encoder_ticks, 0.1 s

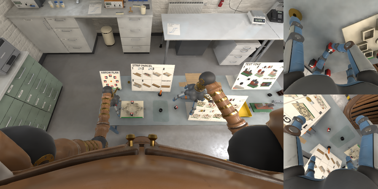R joints -83 -41 72 123 40 -104 -63, 461 -365 296, 0 0 -100, 0 100 0, 195, tips 0 -110 179, 109 0 179, 0 109 179, -109 0 179. L joints -15 0 19 83 0 -83 109, 529 268 37, 0 0 -100, 39 -92 0, 18, tips 0 18 178, 124 0 174, 0 -20 179, -125 0 173. Torso joints 741. Base. Head 0 63. Camera 98 -2 1105, 45 0 -89, 0 -100 0
1107,1580,2866,3445,2505,869,1336,195,0,-110,179,109,0,179,0,109,179,-109,0,179,1875,2048,2262,2993,2048,1107,3290,18,0,18,178,124,0,174,0,-20,179,-125,0,173,741,0,0,2048,2047,2765

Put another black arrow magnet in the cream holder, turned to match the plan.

1107,1579,2866,3445,2505,870,1336,195,0,-110,179,109,0,179,0,109,179,-109,0,179,1874,2045,2261,3006,2049,1096,3292,3,0,-7,161,129,0,171,0,19,150,-120,0,175,741,0,0,2048,2047,2765
